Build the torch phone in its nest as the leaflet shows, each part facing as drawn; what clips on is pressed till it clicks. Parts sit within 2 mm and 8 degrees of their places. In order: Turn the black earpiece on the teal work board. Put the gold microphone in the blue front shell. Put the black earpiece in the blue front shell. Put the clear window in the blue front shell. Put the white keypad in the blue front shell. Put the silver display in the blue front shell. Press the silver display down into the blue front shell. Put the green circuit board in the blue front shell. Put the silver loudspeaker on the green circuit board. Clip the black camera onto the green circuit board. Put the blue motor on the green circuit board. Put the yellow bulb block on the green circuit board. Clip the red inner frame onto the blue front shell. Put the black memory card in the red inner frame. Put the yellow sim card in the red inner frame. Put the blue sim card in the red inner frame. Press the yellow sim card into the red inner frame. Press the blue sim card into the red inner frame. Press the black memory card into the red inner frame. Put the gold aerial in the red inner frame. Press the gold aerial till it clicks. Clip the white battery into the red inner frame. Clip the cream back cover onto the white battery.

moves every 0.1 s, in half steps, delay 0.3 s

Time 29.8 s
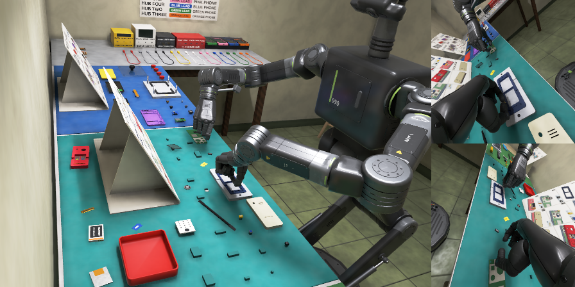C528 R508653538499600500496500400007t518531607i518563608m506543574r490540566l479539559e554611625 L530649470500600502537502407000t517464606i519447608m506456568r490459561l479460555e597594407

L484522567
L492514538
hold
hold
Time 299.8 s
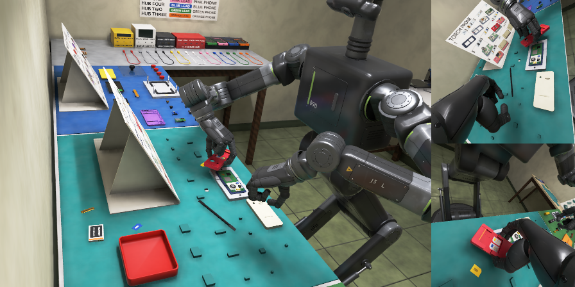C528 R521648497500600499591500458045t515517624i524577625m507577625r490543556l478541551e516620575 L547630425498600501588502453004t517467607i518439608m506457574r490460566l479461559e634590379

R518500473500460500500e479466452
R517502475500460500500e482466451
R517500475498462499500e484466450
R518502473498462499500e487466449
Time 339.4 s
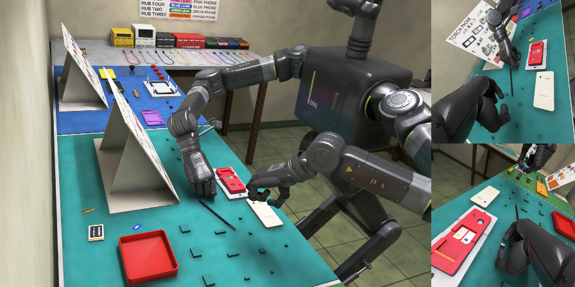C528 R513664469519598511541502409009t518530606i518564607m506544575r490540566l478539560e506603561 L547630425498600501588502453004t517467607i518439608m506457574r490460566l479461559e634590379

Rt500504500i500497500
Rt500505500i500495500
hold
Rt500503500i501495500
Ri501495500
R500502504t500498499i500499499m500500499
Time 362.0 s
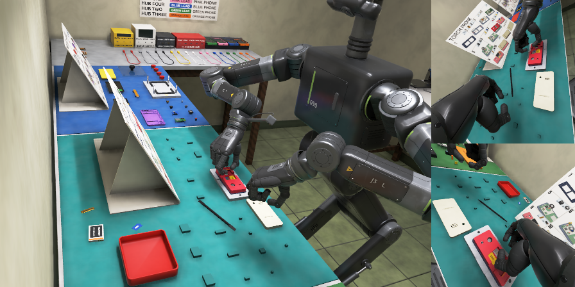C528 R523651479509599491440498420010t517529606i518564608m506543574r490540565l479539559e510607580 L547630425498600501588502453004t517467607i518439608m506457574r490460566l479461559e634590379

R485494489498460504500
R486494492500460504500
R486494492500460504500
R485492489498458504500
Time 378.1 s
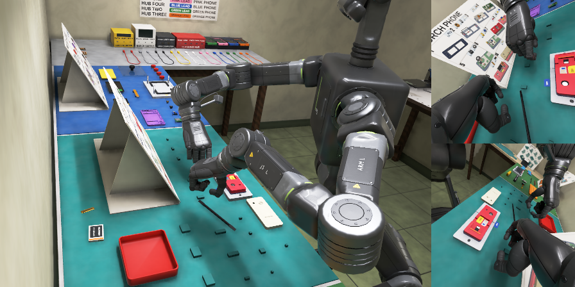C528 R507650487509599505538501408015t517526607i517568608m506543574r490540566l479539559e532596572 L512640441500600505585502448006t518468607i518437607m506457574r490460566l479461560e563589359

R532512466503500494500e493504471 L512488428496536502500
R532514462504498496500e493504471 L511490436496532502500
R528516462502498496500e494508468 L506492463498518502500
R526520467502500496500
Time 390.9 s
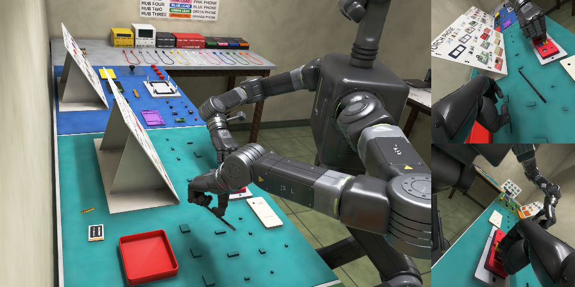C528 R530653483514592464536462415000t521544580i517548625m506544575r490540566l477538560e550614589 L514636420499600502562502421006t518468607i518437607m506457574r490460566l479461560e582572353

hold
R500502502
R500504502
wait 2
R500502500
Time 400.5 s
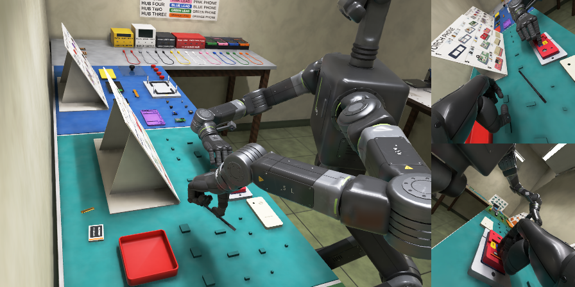C528 R527652480523579443530438427000t521544580i517548625m506544575r490540566l477538560e556624585 L514636420499600502562502421006t518468607i518437607m506457574r490460566l479461560e582572353

hold
R500498502
hold
hold
hold
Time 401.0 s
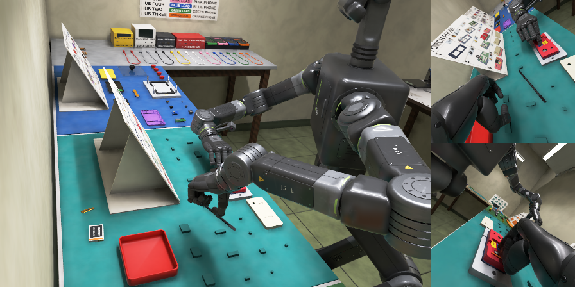C528 R526653480523579443530438427000t521544580i517548625m506544575r490540566l477538560e556625584 L514636420499600502562502421006t518468607i518437607m506457574r490460566l479461560e582572353

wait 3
R502500500
hold
R502500502
R502500502i500499500
hold
R504500502
hold
hold
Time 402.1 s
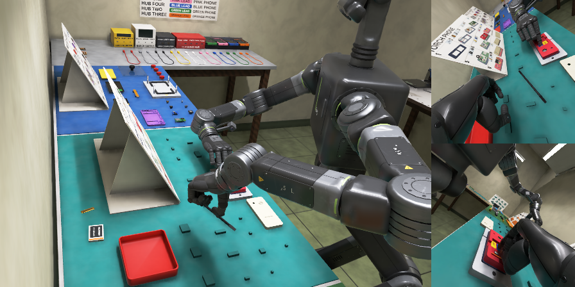C528 R527653480523579443530438427000t521544580i517548625m506544575r490540566l477538560e556625584 L514636420499600502562502421006t518468607i518437607m506457574r490460566l479461560e582572353

hold
R500502502
hold
R500502502
R500504502
hold
Ri500501500
hold
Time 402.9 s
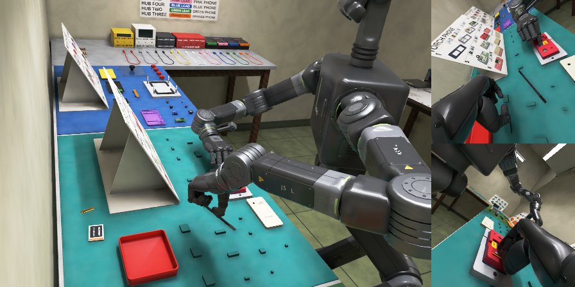C528 R527653480523579443530438427000t521544580i517548624m506544575r490540566l477538560e556625585 L514636420499600502562502421006t518468607i518437607m506457574r490460566l479461560e582572352

hold
Ri500502501
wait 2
R500492502i499500500
R500486504i500499500
R498482518
R496486533
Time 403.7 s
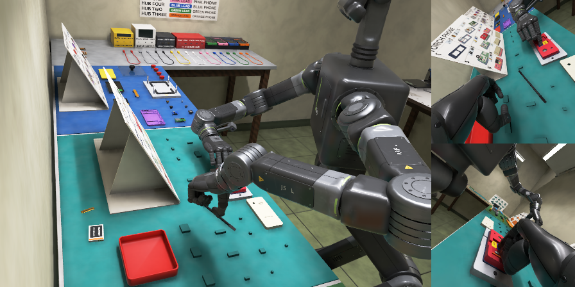C528 R527653480523579443530438427000t521544580i517549625m506544575r490540566l477538560e556625585 L514636420499600502562502421006t518468607i518437607m506457574r490460566l479461560e582572353

R496494537
R497500529
R500502516
hold
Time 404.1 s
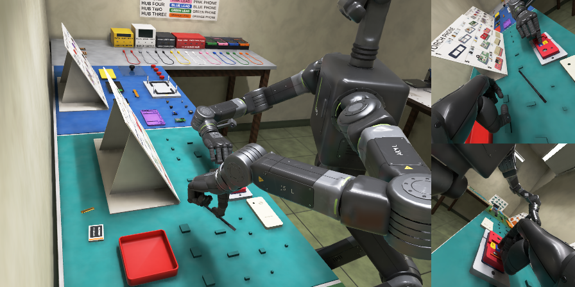C528 R527651482523579443530439427000t521544580i517548625m506544575r490540566l477538560e557624587 L514636420499600502562502421006t518468607i518437607m506457574r490460566l479461560e582572353

hold
hold
hold
R500500502
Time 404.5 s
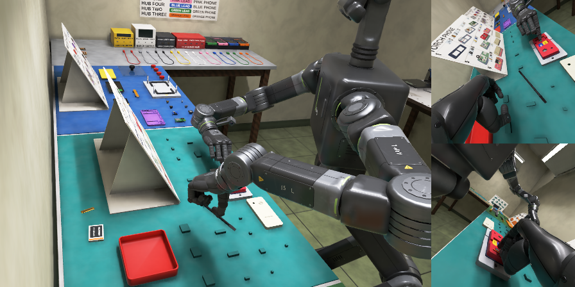C528 R526651487523579443530438427000t521544580i517548625m506544575r490540566l477538560e558623589 L514636420499600502562502421006t518468607i518437607m506457574r490460566l479461560e582572353

R498502502
R496506502
R496506502
R498506502
R500504502
hold
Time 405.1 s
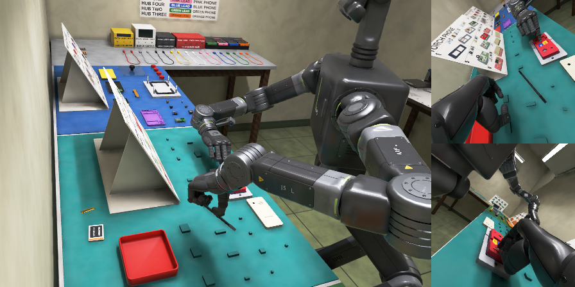C528 R526652487523579443530438427000t521544580i517548625m506544575r490540566l477538560e558624588 L514636420499600502562502421006t518468607i518437607m506457574r490460566l479461560e582572353

R502502502
Ri500499500
hold
R500498502
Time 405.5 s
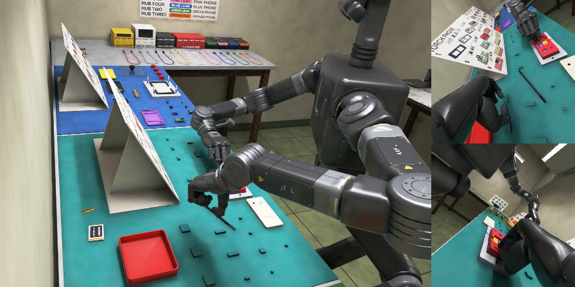C528 R526653487523579443530438427000t521544580i517548625m506544575r490540566l477538560e558624588 L514636420499600502562502421006t518468607i518437607m506457574r490460566l479461560e582572353

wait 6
R500502500i499501500
hold
R500504502
Ri499502501
hold
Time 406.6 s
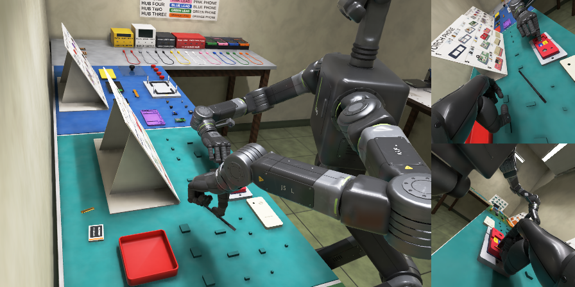C528 R526653487523579443530438427000t521544580i517547624m506544575r490540566l477538560e558624588 L514636420499600502562502421006t518468607i518437607m506457574r490460566l479461560e582572353

hold
hold
R502504500i500499500
hold
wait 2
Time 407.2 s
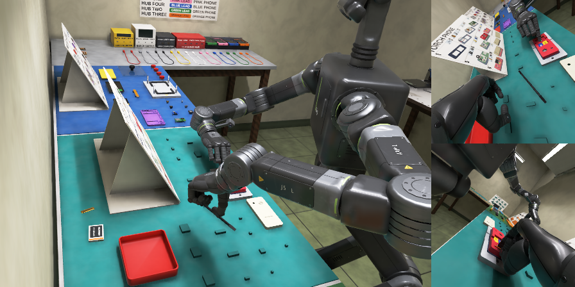C528 R526653487523579443530438427000t521544580i517549625m506544575r490540566l477538560e558624588 L514636420499600502562502421006t518468607i518437607m506457574r490460566l479461560e582572353

R500490502i500499500
R500478502502500500500
R492464503511500505500i500499500
R481458506521500510500
R469462510528500513500
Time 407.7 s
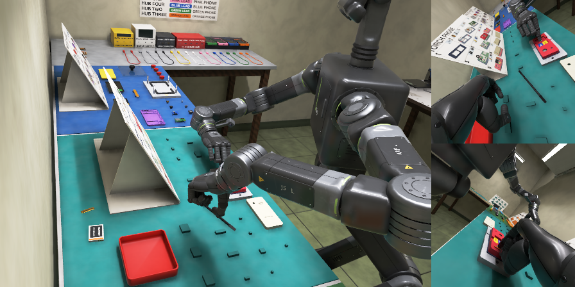C528 R526652487523579443530439427000t521544580i517548625m506544575r490540566l477538560e558624588 L514636420499600502562502421006t518468607i518437607m506457574r490460566l479461560e582572353

R459474513530500513500i500501500
R454486516530500513500
R450492518530500513500
R448496520530500513500i500502501e460452485
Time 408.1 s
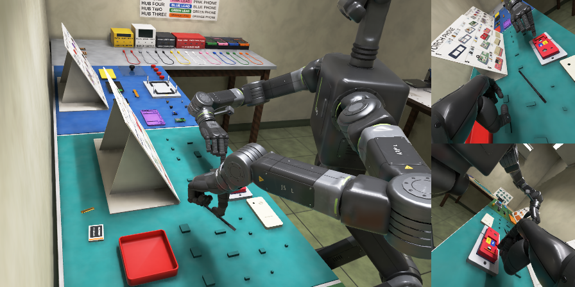C528 R521647489518588455534452419000t521544580i517546624m506544575r490540566l477538560e553617589 L514636420499600502562502421006t518468607i518437607m506457574r490460566l479461560e582572352

R448494518530500513500i500502501e461450480
R448496518528500513500e463454478
R448496518528500513500
R448496518530500515500
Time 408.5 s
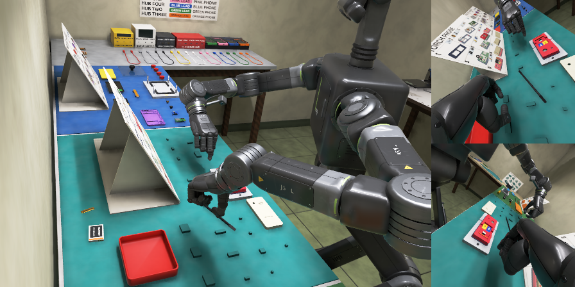C528 R510647494510596475537473411000t521544580i518546624m506544575r490540566l477538560e545608586 L514636420499600502562502421006t518468607i518437607m506457574r490460566l479461560e582572352

R452494518528500513500
R469496512519500508500
hold
hold
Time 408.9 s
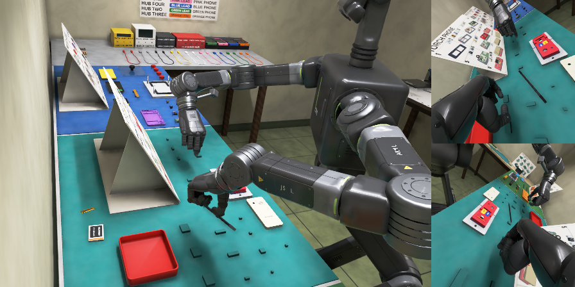C528 R500647499503600492538491408000t521544580i518548625m506544575r490540566l477538560e538600582 L513636420499600502562502421006t518468607i518437607m506457574r490460566l479461560e582572353

hold
hold
hold
R504500502
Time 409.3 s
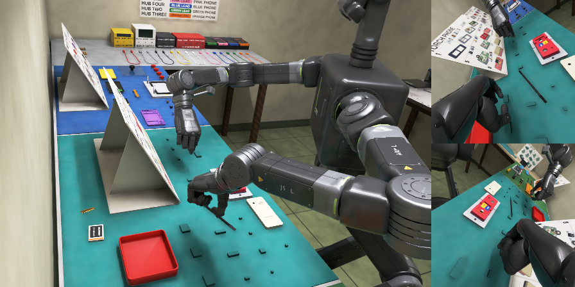C528 R495647501500600500538500408000t521544580i518548625m506544575r490540566l477538560e536597579 L513636420499600502562502421006t518468607i518437607m506457574r490460566l479461560e582572352

hold
hold
hold
L467500492
L433502482
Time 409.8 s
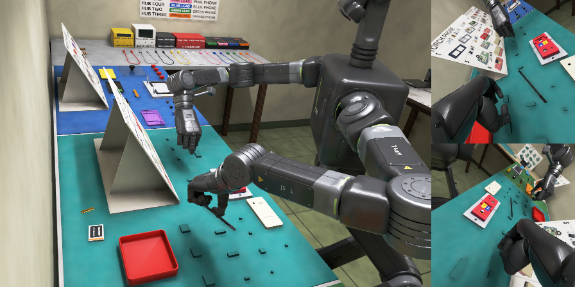C528 R496647501499600500538500408000t521544580i518548625m506544575r490540566l477538560e536597579 L513636420499600502562502421006t518468607i518437607m506457574r490460566l479461560e582572353

L415502476
L413502476
L413502476
L415500476
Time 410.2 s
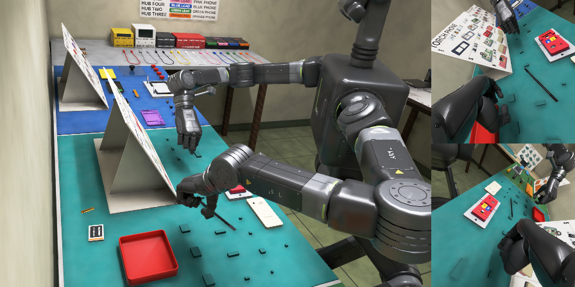C528 R496647501499600500538500408000t521544580i518548625m506544575r490540566l477538560e536597579 L505637417499600502562502421006t518468607i518437607m506457574r490460566l479461560e578575353

L415500476
L417502476
L415502476
L415502478
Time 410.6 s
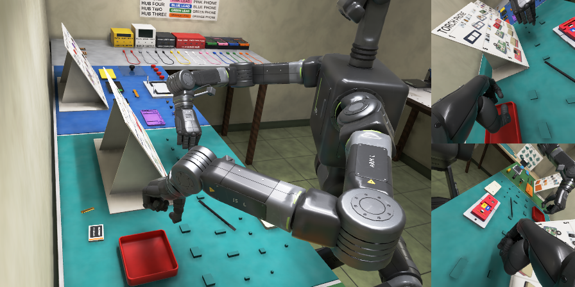C528 R496647501499600500538500408000t521544580i518548625m506544575r490540566l477538560e536597579 L487638412499600502561502421006t518468607i518437607m506457574r490460566l479461560e567584357

L416506490e432522542
L418512504e431518548
L420518522
L423522533
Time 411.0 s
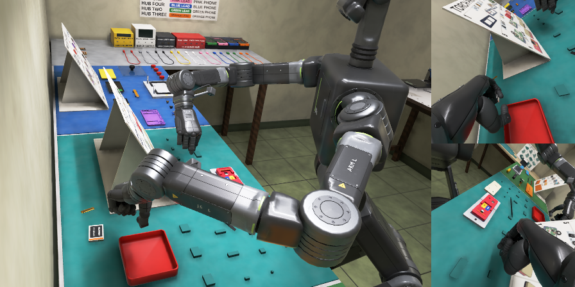C528 R496647501499600500538500408000t521544580i518548625m506544575r490540566l477538560e536597579 L469639407499600502562502421006t518468607i518437607m506457574r490460566l479461560e554591363

L431526542
L436528552
L447530561
L457530565
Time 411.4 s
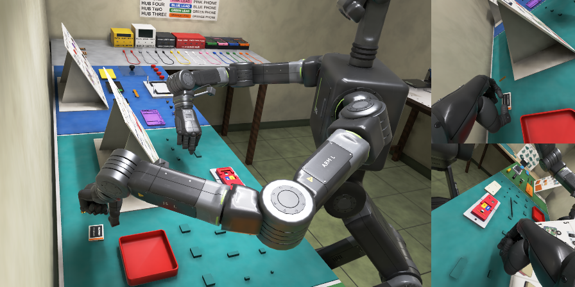C528 R496647501499600500538500408000t521544580i518548625m506544575r490540566l477538560e536597579 L453643412499600502561502421006t518468607i518437607m506457574r490460566l479461560e540595374

L475518545
hold
L500496502
hold
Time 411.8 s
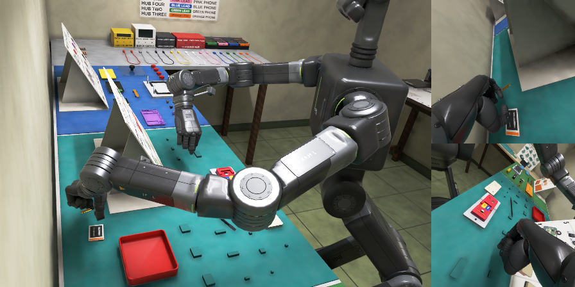C528 R496647501499600500538500408000t521544580i518548625m506544575r490540566l477538560e536597579 L443650423500600502561502421006t518468607i518437607m506457574r490460566l479461560e529598388

hold
L500498504
L499500506
L495502511
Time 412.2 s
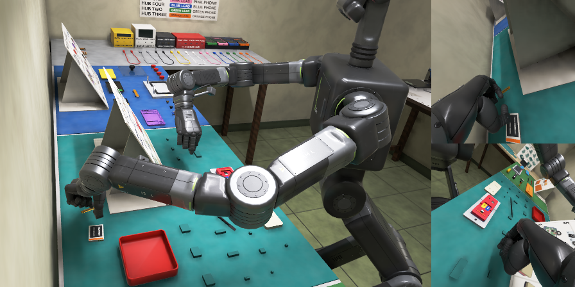C528 R496647501499600500538500408000t521544580i518548625m506544575r490540566l477538560e536597579 L442650424499600502562502421006t518468607i518437607m506457574r490460566l479461560e528599390

L495502511
L495502511
L495502509498498500500
L495502511
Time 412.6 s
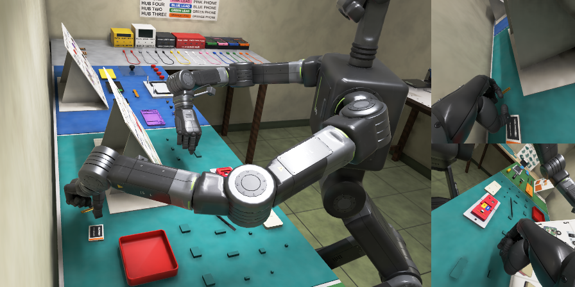C528 R496647501499600500538500408000t521544580i518548625m506544575r490540566l477538560e536597579 L441651426499600502562502421006t518468607i518437607m506457574r490460566l479461560e527599391

L495502513
L495502511
L493502509
L493502511
